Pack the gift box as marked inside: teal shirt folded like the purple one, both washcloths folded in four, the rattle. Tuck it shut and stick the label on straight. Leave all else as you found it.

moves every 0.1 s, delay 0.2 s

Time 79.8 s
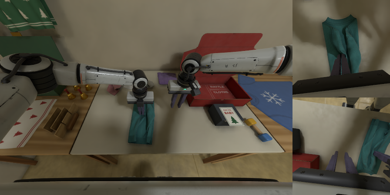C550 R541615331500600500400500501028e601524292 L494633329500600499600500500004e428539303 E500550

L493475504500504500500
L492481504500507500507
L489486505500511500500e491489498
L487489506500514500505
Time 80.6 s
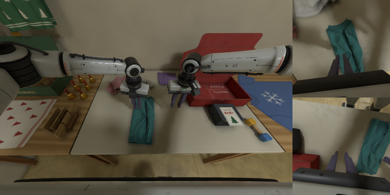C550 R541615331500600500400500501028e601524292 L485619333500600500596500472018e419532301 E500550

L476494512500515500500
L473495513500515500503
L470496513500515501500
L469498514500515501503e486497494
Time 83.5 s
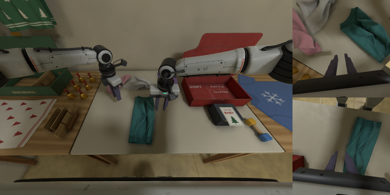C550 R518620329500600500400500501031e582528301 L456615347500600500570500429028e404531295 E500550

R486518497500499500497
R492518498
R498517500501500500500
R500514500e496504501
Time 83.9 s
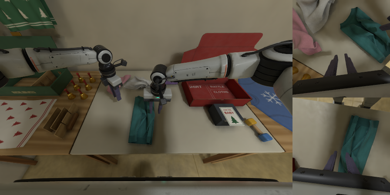C550 R512627327500600499400500500036e577533302 L456615347500600500570500429028e404531295 E500550

R500510500
R500505500
hold
hold
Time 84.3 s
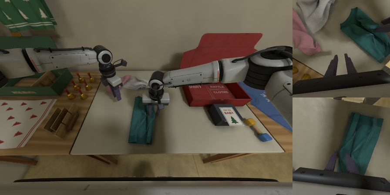C550 R512633328500600500400500501033e575535303 L456616347500600500570500429028e404531295 E500550

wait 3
R500500500500500500494
hold
hold
R500500500500500500504
hold
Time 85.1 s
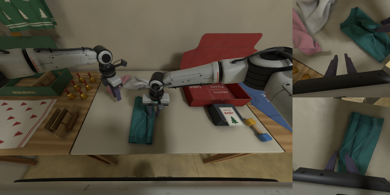C550 R511633327500600500400500500027e576535303 L456616347500600500570500429028e404531295 E500550

hold
R500500500500500500493
R499500500
R498500501500500500492
R497500501
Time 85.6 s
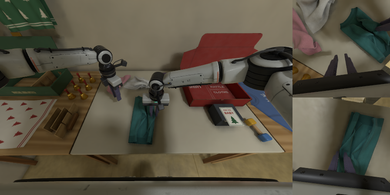C550 R511633327500600500400500500020e575535303 L456616347500600500570500429028e404531295 E500550

R497500500500500500496
R497501499
R497501500500500500495
R498500500
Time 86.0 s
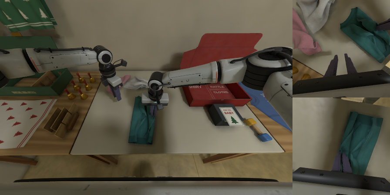C550 R510633328500600500400500500006e574535303 L456616347500600500570500429028e404531295 E500550

R498499500
R498499501
R498500501
hold
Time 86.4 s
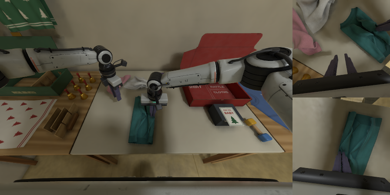C550 R509633328500600500400500500004e573535303 L456616347500600500570500429028e404531295 E500550

hold
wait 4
R501498500
R502496500
R503494500
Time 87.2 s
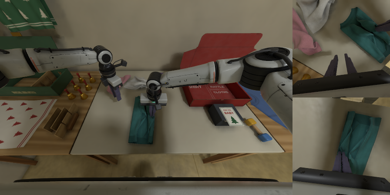C550 R509633328500600500400500500004e573535303 L456616347500600500570500429028e404531295 E500550

R504493499
R505494499
R505494500
R506495501
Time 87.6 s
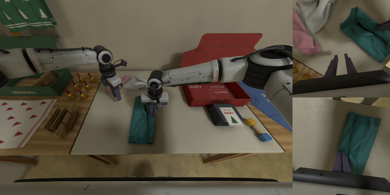C550 R510630327500600500400500500004e576533303 L456616347500600500570500429028e404531295 E500550

R507495500
R507496499
R506497500
R506498501
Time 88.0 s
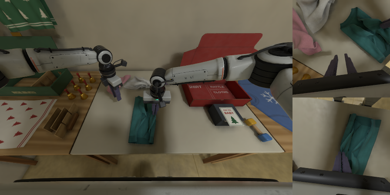C550 R513628328500600500400500500004e578532302 L456616347500600500570500429028e404531295 E500550

R504498500
hold
hold
R500500500
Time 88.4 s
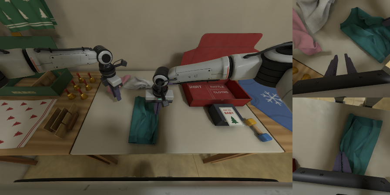C550 R515627328500600500400500501004e580531302 L456616347500600500570500429028e404531295 E500550

hold
hold
R500500500500500498500 L495500501
R499500500500500496500 L490500501500501500500
R497500500500500494500 L486500502500502500500
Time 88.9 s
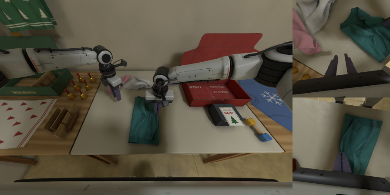C550 R515627328501600500400501500004e579531302 L456615347500600500570500429028e403531295 E500550

R497499500500500492500 L484500502500502500500
R497499500500500491500 L483500502500502500500
R496499501500500492500 L483500501500502500500
R496500501500500492500 L484499501500502500500
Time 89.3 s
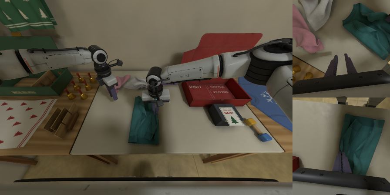C550 R514627327512599500401512501004e571531303 L449615348500600500568500427028e400532293 E500550

R496500500500500491500 L485499502500502500500
R495501500500500491500 L485500502
R495502500500500492500 L485501501500501501500
R495503500500500492500 L486500501500502501500
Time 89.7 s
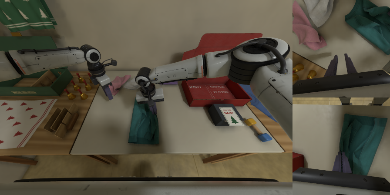C550 R512627328524597500403524501004e560531304 L442615348500600500566500425028e396532290 E500550

R495503499500500492500 L487500501500502500500
R495504499500499491500 L487501501e494496495
R495505500500499491500 L487501501500501500500e495497496
R495505500501500492500 L488499501
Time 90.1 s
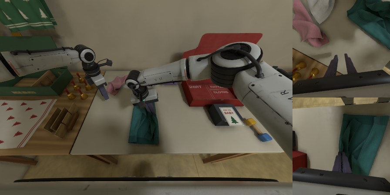C550 R510628327536593499407536500004e549534303 L436615348500600500564500423028e394531289 E500550

R495505500501500492500 L488500501
R495505501500500492500 L490500500
R495505500500500493500 L492500500
R496504500500500495500e486514494 L495500500
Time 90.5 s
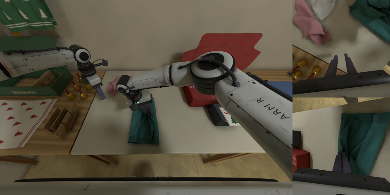C550 R508631328548588499412548500004e537539301 L431616349500600500564500423028e391532287 E500550

R498503500500500497500e493511496 L496500500
R499501500500500498500e496505497
hold
L500501500
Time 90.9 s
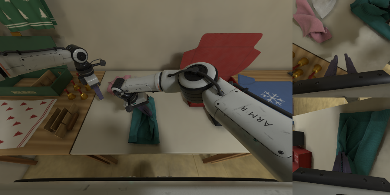C550 R506632328552585499415552500004e533544299 L429616349500600500564500423028e391532286 E500550

hold
R500500500500500500515
R500500499500500500509
hold
R500500500
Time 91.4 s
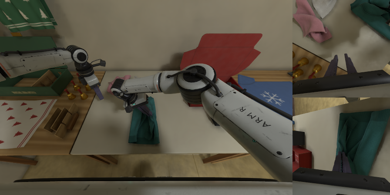C550 R506632327553585499415553500008e533544299 L429616349500600500564500423028e391532286 E500550

hold
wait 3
R499501500500500503500
R498501500500500506505
R497500501500500510500
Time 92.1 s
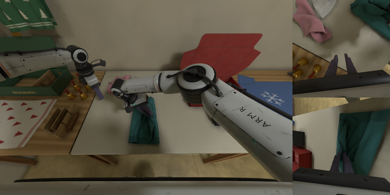C550 R506632327552585499415552500013e534543299 L429616349500600500564500423028e391532286 E500550

R495500500500500512504
R494499500500500513500
R493499500500500513506
R492499500500500513500
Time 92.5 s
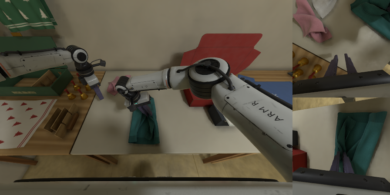C550 R504632327539592500408539500017e544540302 L429616349500600500564500423028e391532286 E500550

R491498499500500512503
R493494500500500511500
R496491500500500510500
R500486499500500509500
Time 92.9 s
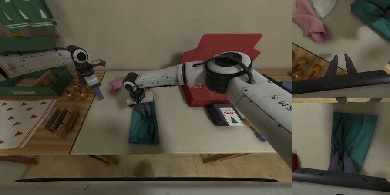C550 R501631327521598500402521500021e554538304 L429616349500600500564500423028e391532286 E500550

R503482498500500508503
R506484498500500506500
R508489497499500504500
R512492496499500503500
